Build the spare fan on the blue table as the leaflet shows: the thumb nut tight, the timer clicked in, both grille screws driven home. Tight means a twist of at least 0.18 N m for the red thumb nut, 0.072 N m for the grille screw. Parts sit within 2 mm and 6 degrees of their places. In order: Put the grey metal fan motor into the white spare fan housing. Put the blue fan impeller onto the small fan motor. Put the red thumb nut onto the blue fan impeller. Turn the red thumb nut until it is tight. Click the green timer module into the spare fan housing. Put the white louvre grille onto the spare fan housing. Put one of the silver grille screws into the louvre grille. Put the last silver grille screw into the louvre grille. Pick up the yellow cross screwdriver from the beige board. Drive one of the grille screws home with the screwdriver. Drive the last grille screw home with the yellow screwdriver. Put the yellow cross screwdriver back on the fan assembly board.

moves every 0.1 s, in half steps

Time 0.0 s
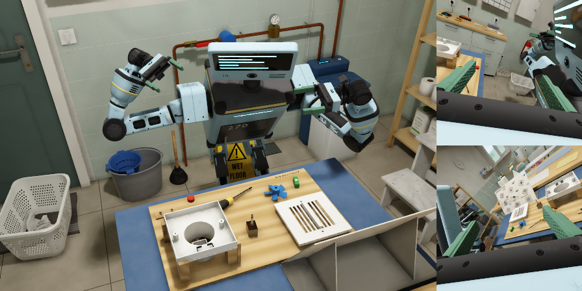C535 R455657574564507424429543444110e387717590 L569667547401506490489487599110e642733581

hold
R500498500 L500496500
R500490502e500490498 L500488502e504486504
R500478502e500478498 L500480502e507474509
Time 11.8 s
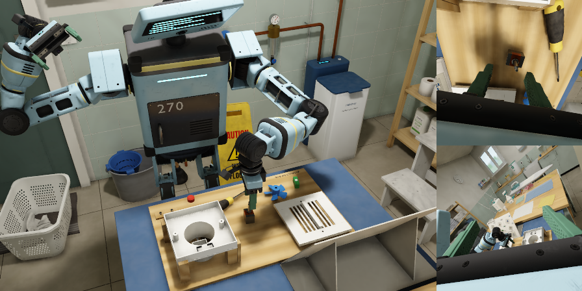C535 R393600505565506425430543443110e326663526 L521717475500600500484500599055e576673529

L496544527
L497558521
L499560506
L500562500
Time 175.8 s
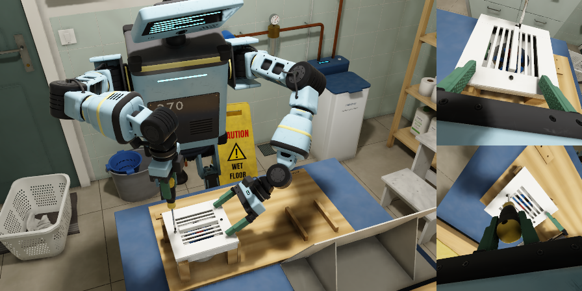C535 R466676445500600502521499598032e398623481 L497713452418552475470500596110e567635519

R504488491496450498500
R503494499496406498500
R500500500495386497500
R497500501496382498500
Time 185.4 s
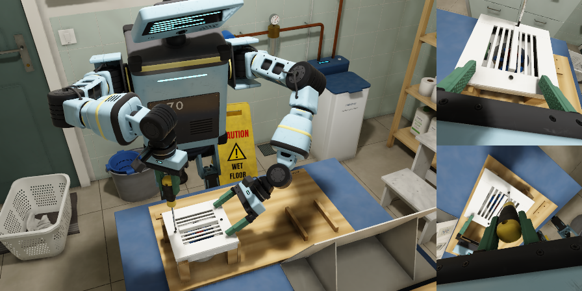C535 R466675445500600500409500540032e396629479 L497713453418552475470500596110e567635519

hold
hold
R500516496501548503500e504494502
R503516495501588503500e505490503
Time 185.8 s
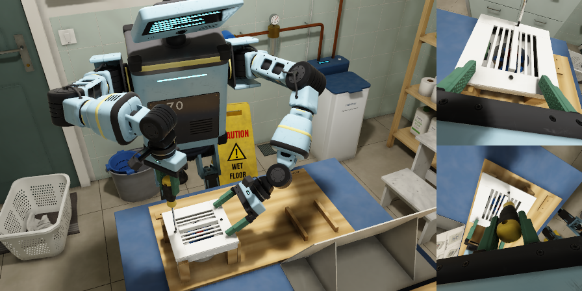C535 R466675445501600500421501561032e396628479 L497713453419552475470500596110e567635519

R502516496501564503500
R499516497501524503500
hold
hold
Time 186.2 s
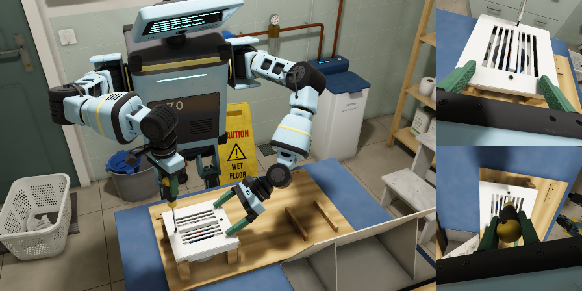C535 R466675445501600500434501575032e397627480 L497713453419552475470500596110e567635519

R500516496501530503500
R500516496501558503500
R500516496501570503500
R500516496501566503500
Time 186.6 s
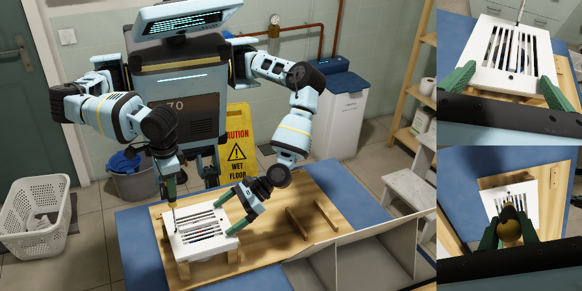C535 R467675445501600499468501595032e397626480 L497713453419552475470500596110e567635519

R500516496501542503500
hold
R497516496502506501500
hold
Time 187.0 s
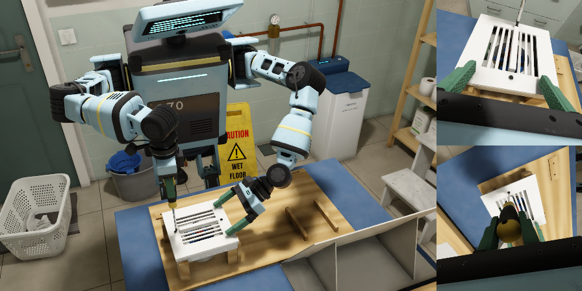C535 R467675445501600499480501598032e397625480 L497713453419552475470500596110e567635519

hold
R499506497
R499500497501492503500
R498498499501452503500
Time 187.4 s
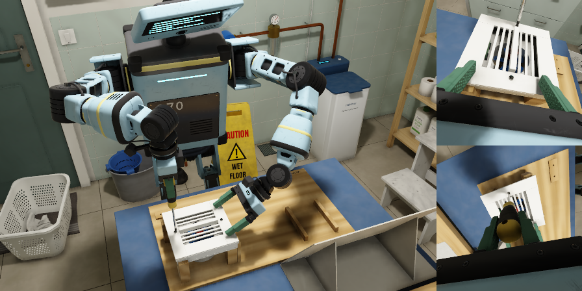C535 R467675444500600500478500597032e397625480 L497713452418552475470500596110e567635519

R497498501500408500500
R496500503500386500500
R496502503500382500500
R497502501501382498500
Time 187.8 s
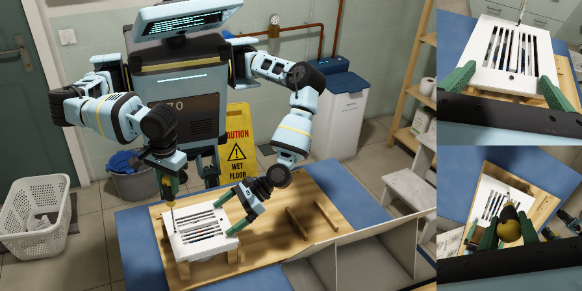C535 R466674445499600500415500553032e397628479 L497713452419552475470500596110e567634519

R496504500501384498500
R495504497498382499500
R495502497498384499500e496504498
R496502498500386500500
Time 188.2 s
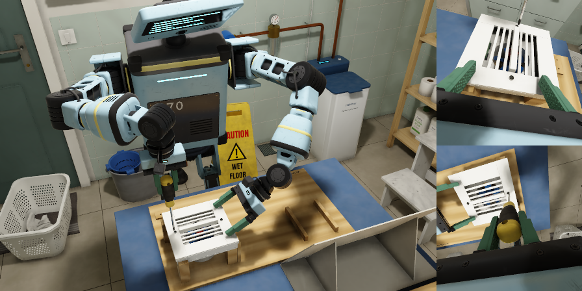C535 R465674445500600500409500459032e395630479 L497713452419552475470500596110e567634519

R497502496500388500500
R498504495500388500500
R499502493501386498500
R499502493501386498500
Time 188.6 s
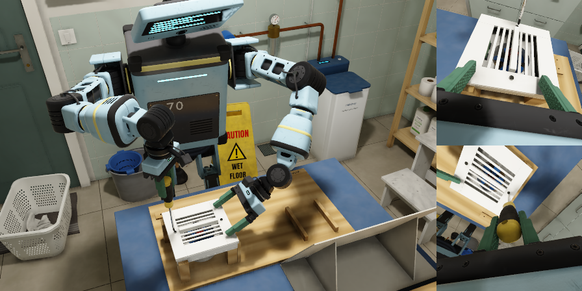C535 R464674444500600500472500404032e395632478 L497713452419552475470500596110e567634519

R498502495500388500500
R500508496500412500500
R502514496500446500500
R501514498500498500500
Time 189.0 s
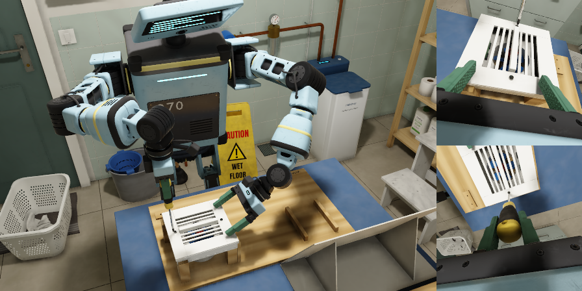C535 R464674444500600500525500403032e396634478 L497713452419552475470500596110e567634519

R500516500500554500500
R500516500502584501500
R502516501502592501500e496496500
R502516501500568500500e496496500
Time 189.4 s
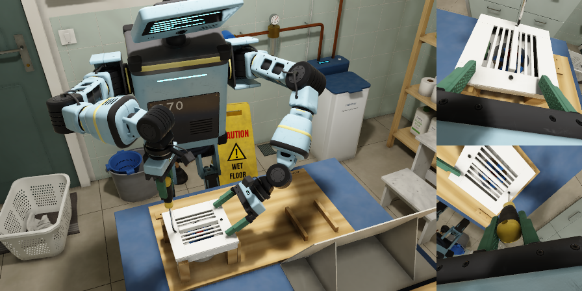C535 R464674445500600500468500405032e395633478 L497713453418552475470500596110e567635519

R501516498500530500500e496502500
hold
hold
R501516498500532500500
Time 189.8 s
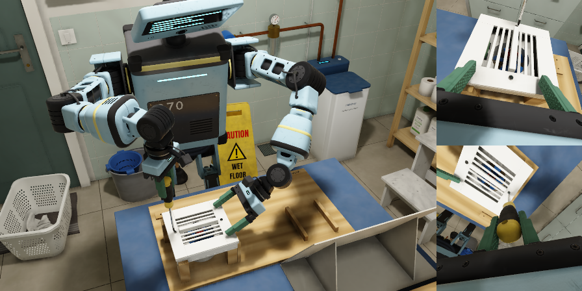C535 R464674445500600500460500408032e395632479 L497713453418552475470500596110e567635519

R503516499500560500500
R503516499500570500500
R503516499499566502500
R502516496499542502500
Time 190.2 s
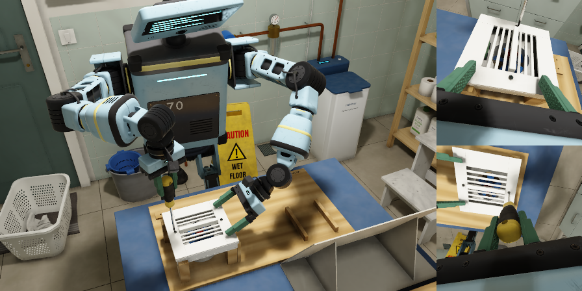C535 R465675445500600500423500436032e395631479 L497713453418552475470500596110e567635519

hold
R500516496500504500500
hold
R500516496500510500500
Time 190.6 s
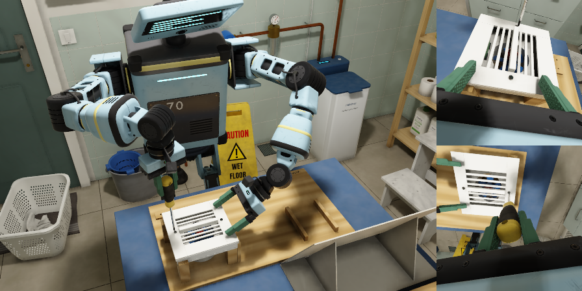C535 R465675445500600500421500439032e395631479 L497713453418552475470500596110e567635519

R502516496499548502500
R504516497499582502500
R502516496499562502500
hold
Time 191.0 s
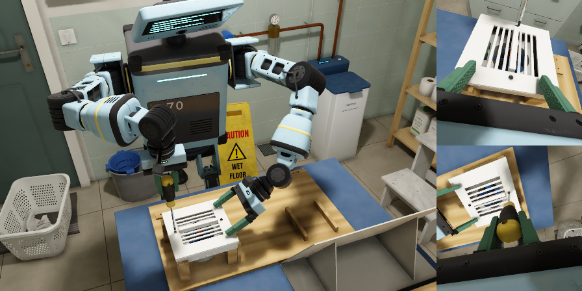C535 R465675446500600500403500475032e396631479 L497713453418552475470500596110e567635519

hold
hold
R500516496499548502500
R502516496499588502500e499492502
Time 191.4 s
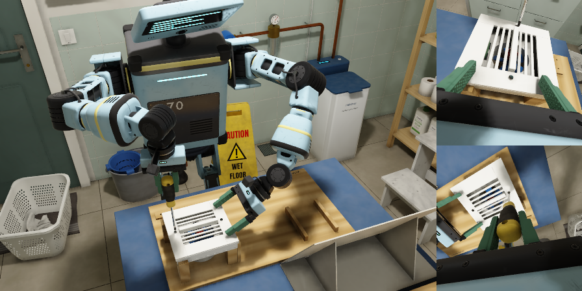C535 R465675446501600500400501498032e396630479 L497713453419552475470500596110e567635519

R502516496499566502500
hold
hold
hold
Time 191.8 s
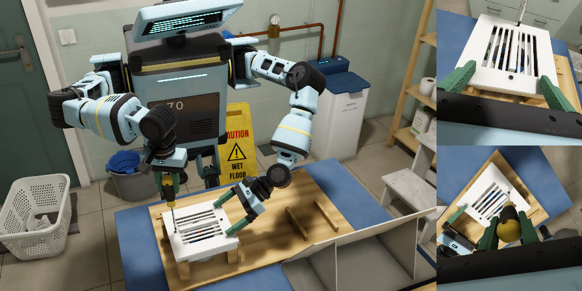C535 R466675446501600500401501516032e396629479 L497713453419552475470500596110e567635519

R500516496501548503500
R503516495501586503500
R500516496501564503500
hold
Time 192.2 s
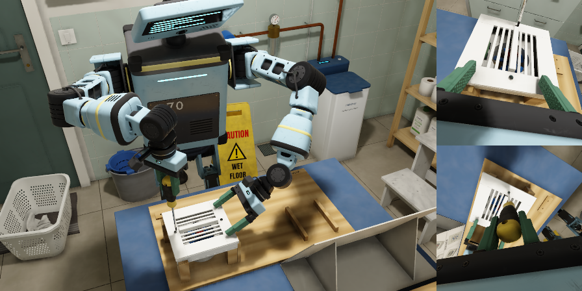C535 R466675445501600500416501554032e396628479 L497713453418552475470500596110e567635519

R499516497
hold
R499516497501508503500
R500516496501540503500
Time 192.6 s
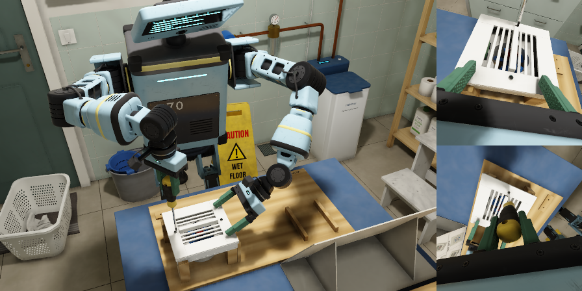C535 R466675445501600500419501559032e396628479 L497713453419552475470500596110e567635519

R500516496501568503500
R500516496501550503500
R499516497501520503500
hold
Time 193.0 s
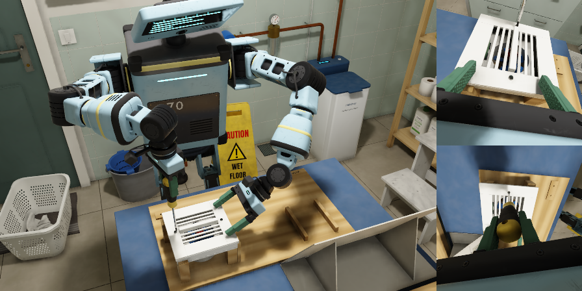C535 R467675445501600500439501580032e397628479 L497713453419552475470500596110e567635519

hold
R498504495
R496494494501494503500
R495492496499456502500
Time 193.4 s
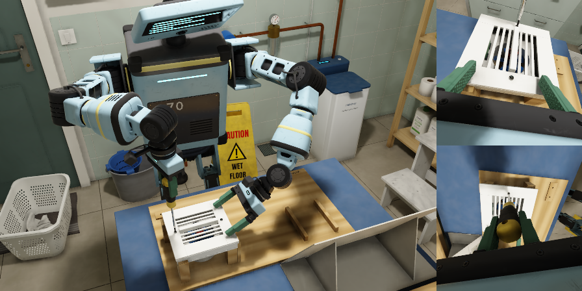C535 R466674444500600500434500576032e397627479 L497713452418552475470500596110e567635519

R498494499500414500500
R498500499500396500500
R500502500500392500500
R498504499500390500500
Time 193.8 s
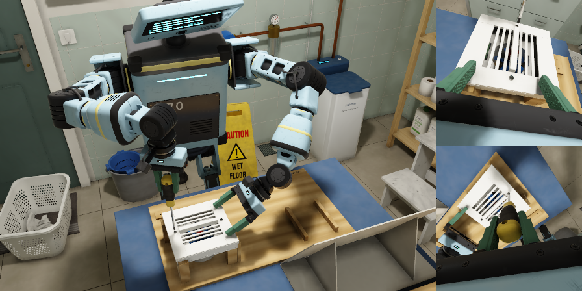C535 R466673445499600500402499518032e397629479 L497713452419552475470500596110e567634519

R499502497501390498500
R499502497501392498500e498504499
R499504497500392500500
R499502497500390500500
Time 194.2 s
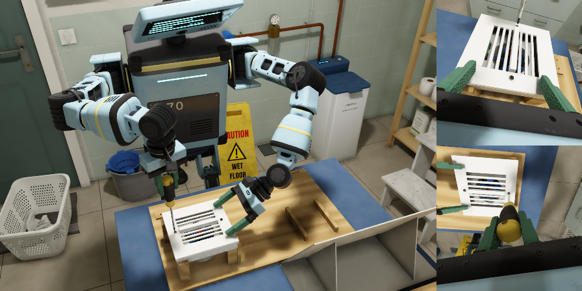C535 R465673444499600500420499440032e397630479 L497713452419552475470500596110e567634519

R499502497501392498500
R500502496501392498500
R500502496500390500500
R502502496500392500500
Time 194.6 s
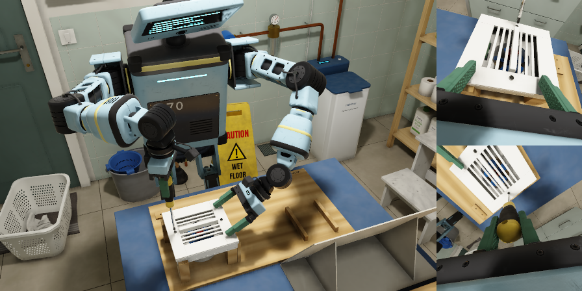C535 R465673444499600500499500400032e397632478 L497713452419552475470500596110e567634519

R501502498501392498500
R502502496501392498500
R502502496500392500500
R504502497500390500500
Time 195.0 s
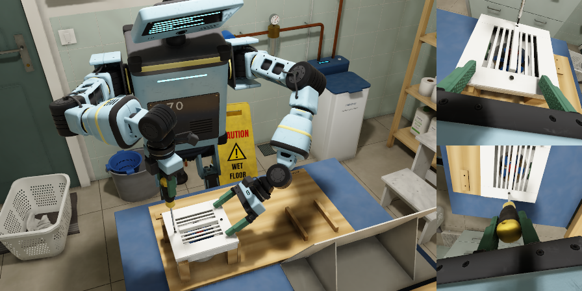C535 R466673444499600500573500431032e397634478 L497713452419552475470500596110e567634519

R504502497501390498500
R501502498501392498500
R501500498498392499500
R503500499498390499500
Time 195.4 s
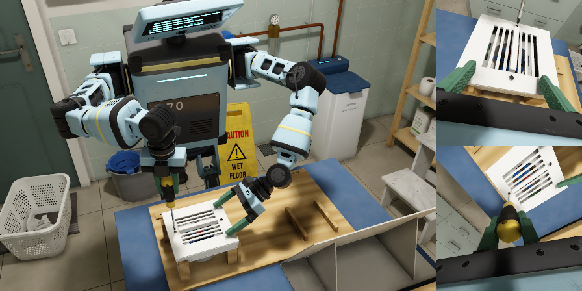C535 R466673443500600499600500507032e398636478 L497713452419552475470500596110e567634519

R504502500500392500500e504498500
R503502499502392501500
R503500499500398500500
R503500499501436498500
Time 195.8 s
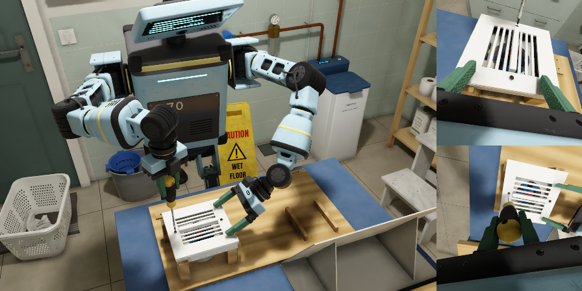C535 R467673444500600500572500569032e399636478 L497713452419552475470500596110e567634519

R500502500500478500500
hold
R501500498500500500500
R501500498
hold
R499502497
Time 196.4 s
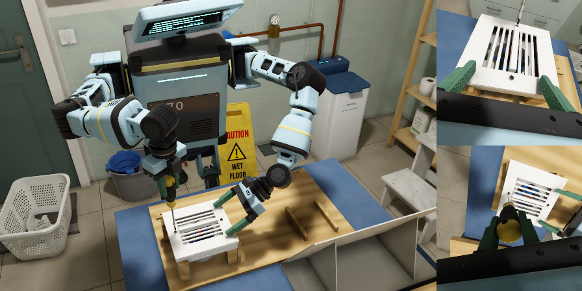C535 R467673444500600500565500576032e398636478 L497713452419552475470500596110e567634519

R500502496
R500508496
R501512498
R500514500
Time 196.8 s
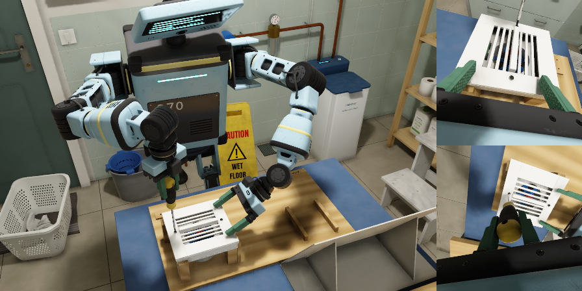C535 R466675443500600500565500576032e398637477 L497713452418552475470500596110e567635519

R501514498
hold
hold
hold
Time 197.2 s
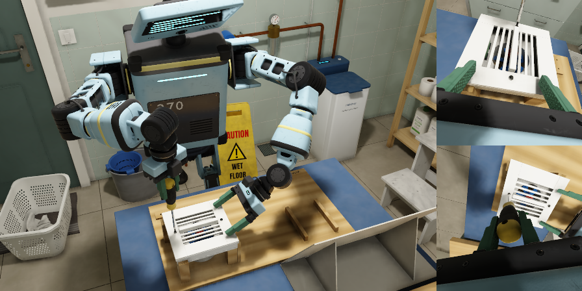C535 R466675444500600500565500576032e398637477 L497713452419552475470500596110e567635519

R501510498500542500500
R499510497500578500500
R500510496500558500500
hold
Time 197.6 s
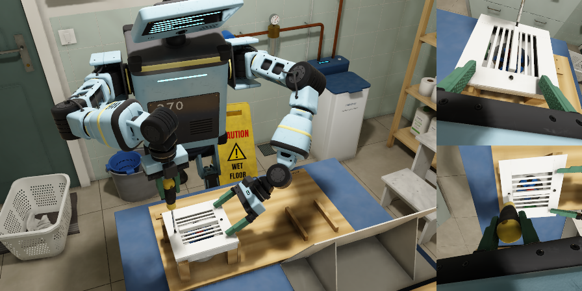C535 R466675444500600500588500548032e398637477 L497713452418552475470500596110e567635519

R502510496500504500500
hold
hold
R499510497500530500500
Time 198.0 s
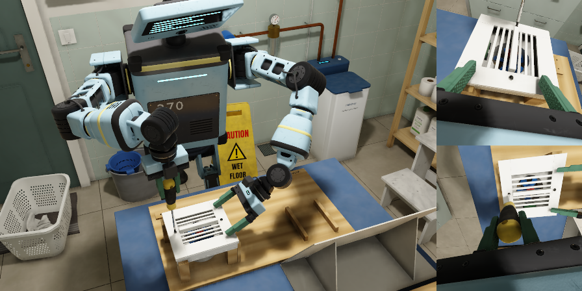C535 R466675443499600500589501546032e398637477 L497713452418552475470500596110e567635519

R499510497500560500500
R499510497500570500500
R499510497500566500500
R500510496500542500500
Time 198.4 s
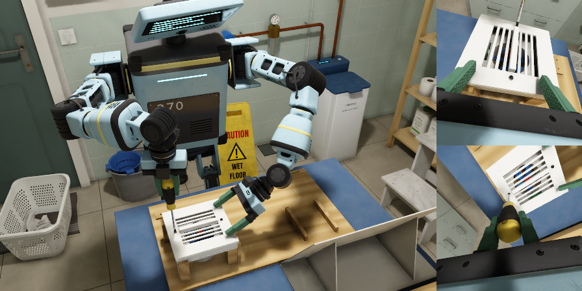C535 R466675443500600500600500498032e398637477 L497713452418552475470500596110e567635519

hold
hold
hold
R499510497500532500500
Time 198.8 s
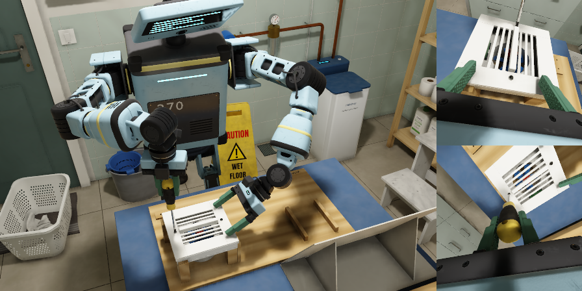C535 R466675443500600500600500492032e398637477 L497713452418552475470500596110e567635519

R499510497500562500500
R499510497500574500500e495494502
R499510497500570500500
R499510497500544500500
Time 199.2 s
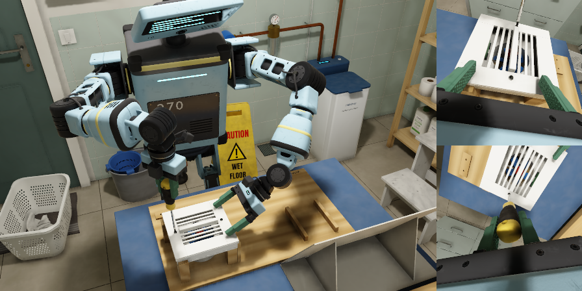C535 R466675443500600500586500448032e397635478 L497713452419552475470500596110e567635519

hold
hold
hold
R501510498500534500500
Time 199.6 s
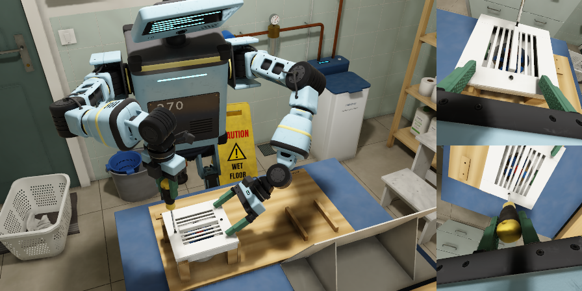C535 R465675443500600500580500440032e397635478 L497713452419552475470500596110e567635519

R501510498499568502500
R501510498499580502500
R499510497500574500500
R499510497500546500500
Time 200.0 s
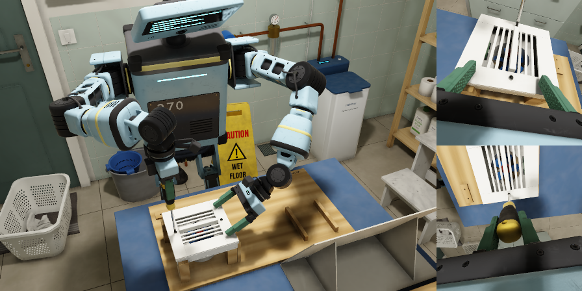C535 R465675444500600500538500407032e397635478 L497713452418552475470500596110e567635519

R501510498500518500500
hold
hold
R501510498500536500500
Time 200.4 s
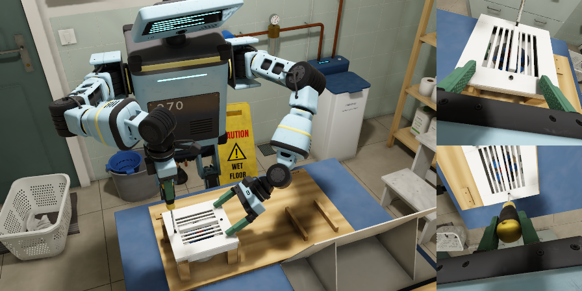C535 R465675444500600500531500405032e397635478 L497713452419552475470500596110e567635519

R501510498500572500500
R501510498499586502500
R501510498499584502500
R501510498500552500500
